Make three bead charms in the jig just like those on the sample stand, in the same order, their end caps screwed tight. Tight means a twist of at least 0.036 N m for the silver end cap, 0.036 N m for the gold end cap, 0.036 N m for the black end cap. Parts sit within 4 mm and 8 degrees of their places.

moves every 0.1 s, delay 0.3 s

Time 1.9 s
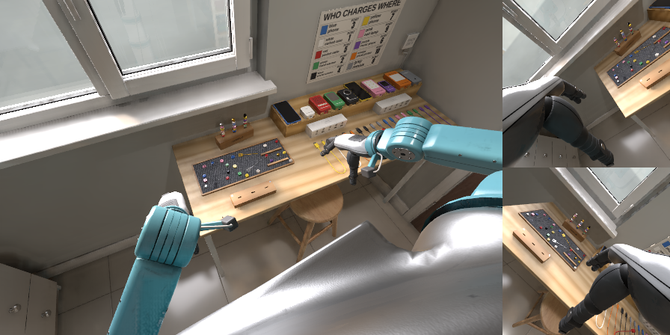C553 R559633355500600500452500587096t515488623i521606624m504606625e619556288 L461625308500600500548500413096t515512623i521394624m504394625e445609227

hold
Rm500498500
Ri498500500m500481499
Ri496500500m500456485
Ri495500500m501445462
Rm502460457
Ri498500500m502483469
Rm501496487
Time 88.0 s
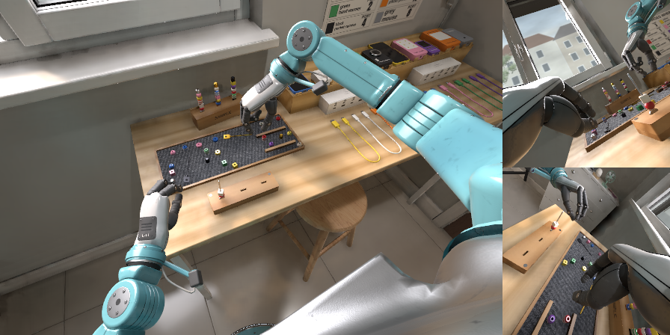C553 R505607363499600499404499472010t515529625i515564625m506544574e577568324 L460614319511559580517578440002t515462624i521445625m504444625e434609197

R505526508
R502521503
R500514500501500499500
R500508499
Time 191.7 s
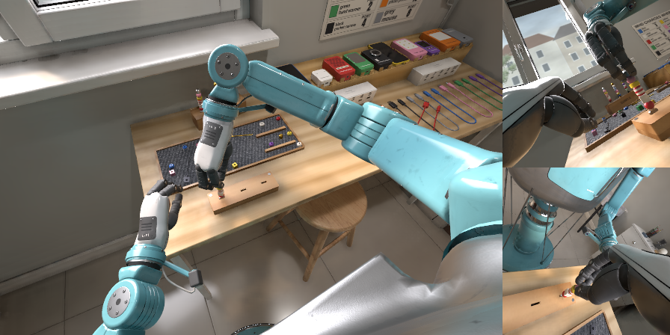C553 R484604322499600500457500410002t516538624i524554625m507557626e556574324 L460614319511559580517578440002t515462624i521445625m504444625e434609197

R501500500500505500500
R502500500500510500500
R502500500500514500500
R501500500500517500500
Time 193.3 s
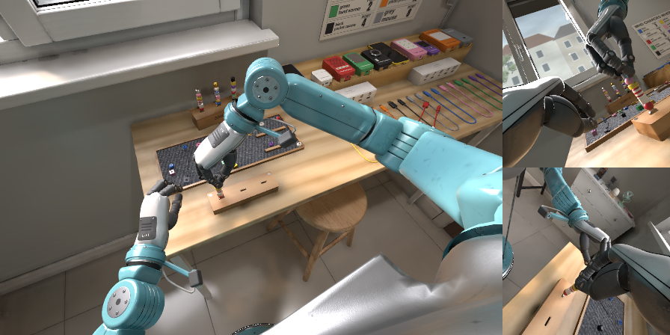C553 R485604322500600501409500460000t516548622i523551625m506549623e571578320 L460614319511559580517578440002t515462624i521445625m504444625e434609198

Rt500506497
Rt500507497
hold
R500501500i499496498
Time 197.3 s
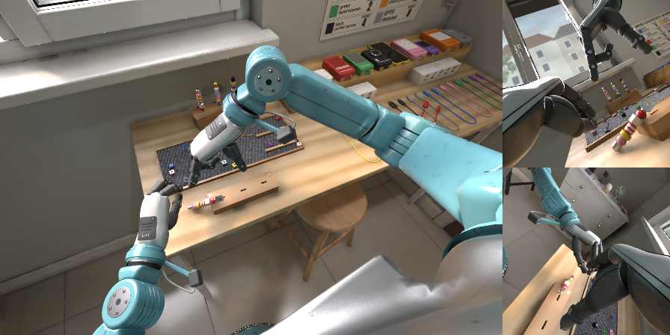C553 R484599322500600501406501467069t515490624i517603625m506544579e571576321 L460614319511559580517578440002t515462624i521445625m504444625e434609197

R499499500500504500500t500515501i500489501 L495500497
R499500499500508500500t500515501i500488501 L490500494
R498500499501511500500t500512500i500488500 L486500491
R498501499502514499500t500513500i500487500 L483501490
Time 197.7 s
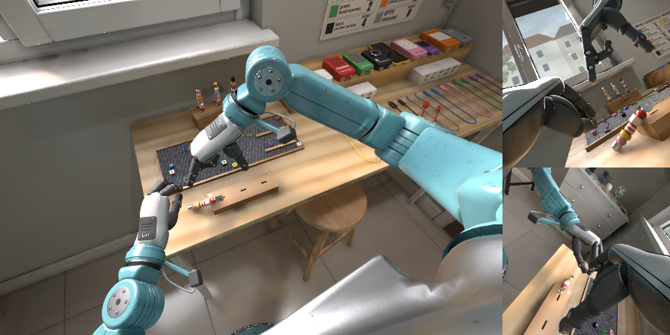C553 R484599322500600501406501467068t515490624i515604624m506543575e571576321 L460614319511559580517578440002t515462624i521445625m504444625e434609197

R497501499502516499500t500514500i500487500 L482501490
R496501498501517499500t500512500i500487500 L482501490
R494501499501517499500t500510500i500488500 L483500490e486495490
R494501499502517499500t500508500i500488500 L483500490
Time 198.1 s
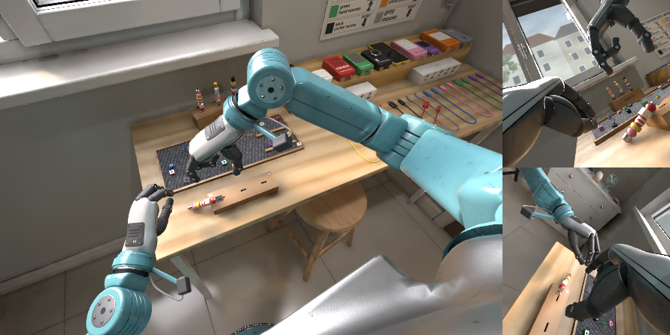C553 R483599321501600502402501482042t515508624i515587625m506543575e572577320 L455614315511559580517578440002t515462624i521445625m504444625e431608193

R494501498502517499500t500508500i500490500 L482500491
R495501498502517499500t500503500i499495500 L482500490
R495502499502517499500t500504500i499497500 L482500489
R494502499502517499500t500502499i500498499 L481500489
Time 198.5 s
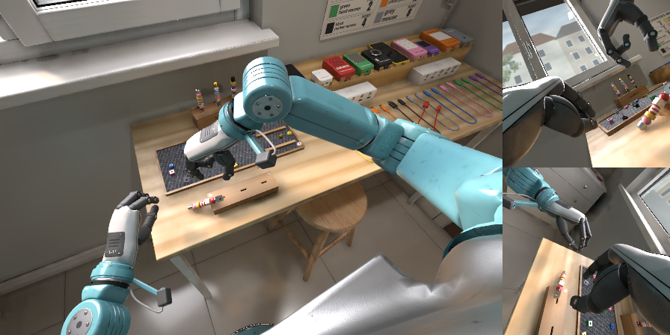C553 R481599321503600503400503506020t515522625i515571625m506543574e570579319 L447614311511559580517578440002t515462624i521445625m504444625e425606189

R494501498501517499500t500507498i501492498m500500498 L481499490
R493502498501517499500t500501500i500499500m500501500 L481500489
R492502498502517499500t501505499i501495499m500500499 L482501488
R490503498502517499500t501510498i501491498m500500497 L485501490
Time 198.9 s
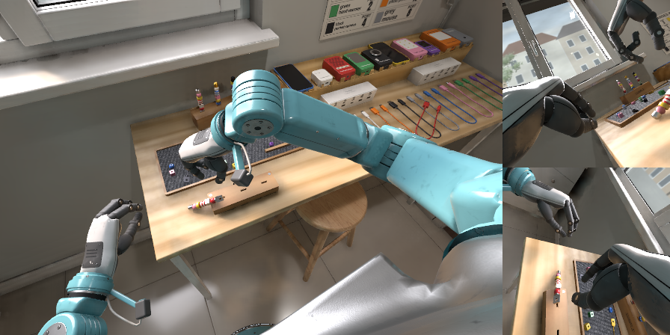C553 R479600321506600505405504531012t515527624i515565625m506543574e565581318 L440614307511559580517578440002t515462624i521445625m504444625e423604183

R488504498502517499500t500499501i500503501m500500501 L488500494
R487505499502517499500i499506502 L492499498
R488505499502517499500 L496500499
R489505498502517499500
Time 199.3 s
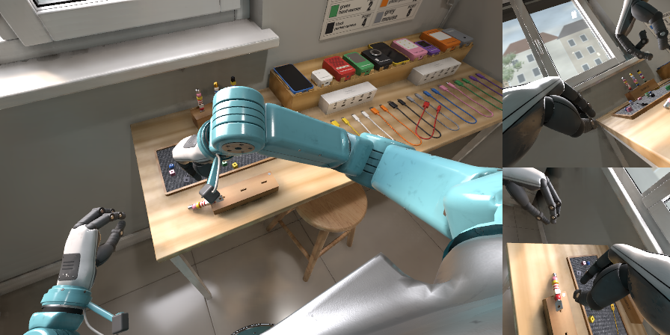C553 R477601320508600505414504551006t515531623i516561624m506544573e557584317 L433614302511559580517578440002t515462624i521445625m504444625e422602178

R488507497502517499500
R488508498502517499500
R489509499502517498500e478499495
R491510499501517498500e480493500
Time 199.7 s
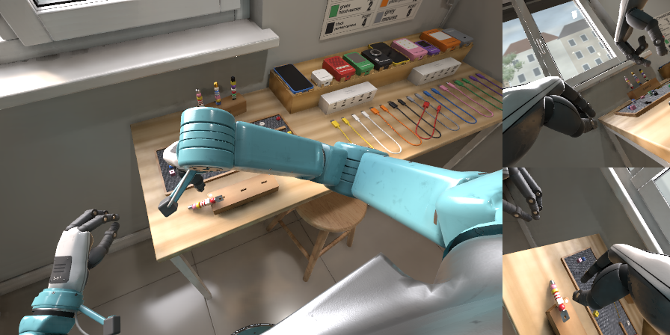C553 R472603319510599505429504571009t515530625i515564626m506544574e547586314 L430614301511559580517578440002t515462624i521445625m504444625e422602177

R491510498501517499500e483481512
R493510498502517500500e485467522
R497511499502517499500e485462523
R499514499501517499500e484468516
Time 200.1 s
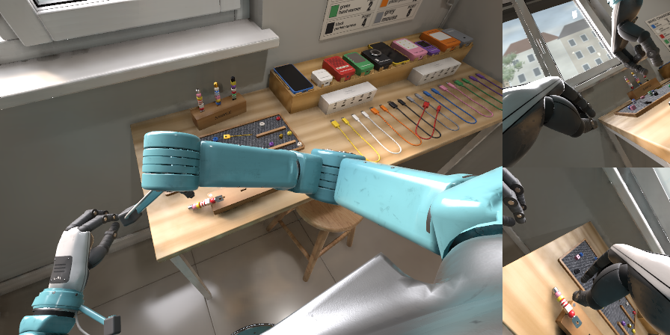C553 R467607318514599504452504587010t515529625i515564626m506544575e537586312 L430614301511559580517578440002t515462624i521445625m504444625e422602177

R499517498501518499500e483478507
R499520499501515500500e486488501
R500524499501509500500e492497498
R501523499500504500500
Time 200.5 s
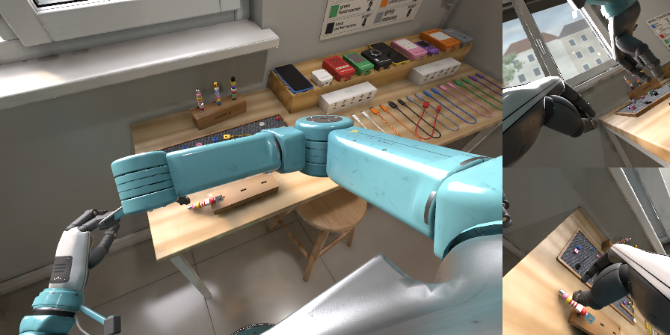C553 R465612318516599503474501597010t515529625i515564626m506544575e531573320 L430614301511559580517578440002t515462624i521445625m504444625e422602177

R502517499
R502510500
hold
hold
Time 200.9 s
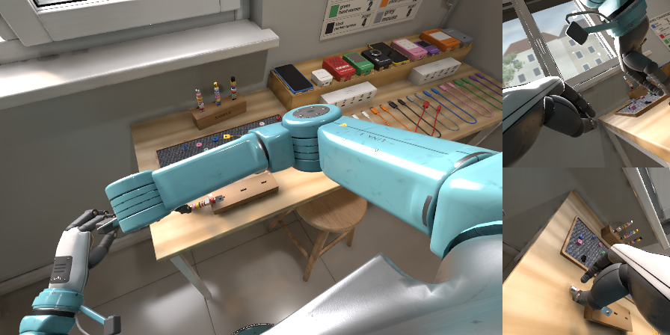C553 R465621317517599502489500599010t515529625i515564626m506544575e527571320 L430614301511559580517578440002t515462624i521445625m504444625e422602177

hold
R500502500
R500504500
R500505500
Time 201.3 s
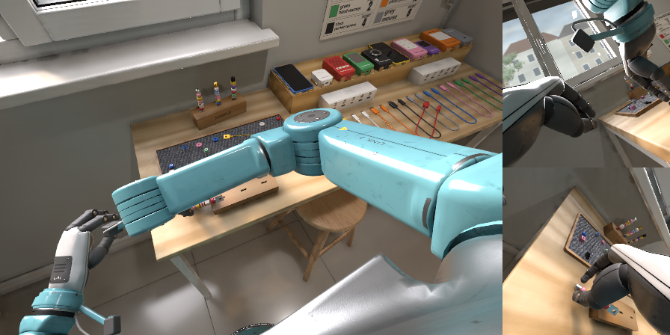C553 R466623317517599502489500599010t515529625i515564626m506544575e528572319 L430614301511559580517578440002t515462624i521445625m504444625e422602177

R500504500
hold
hold
Rt500504500i500497500
